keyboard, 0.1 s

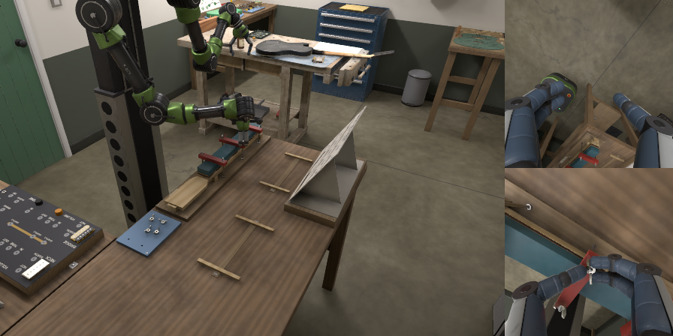R -30 822 1378, -1 99 11, 13 11 -98, 4, tips 0 -11 129, 12 10 130, -12 10 131. L -55 640 2073, 0 100 0, 100 0 2, 71, tips 0 45 145, 12 -43 146, -12 -44 146. Base. Camera 1787, 1 57 82, 100 -2 0

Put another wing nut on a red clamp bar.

R> e4 x4
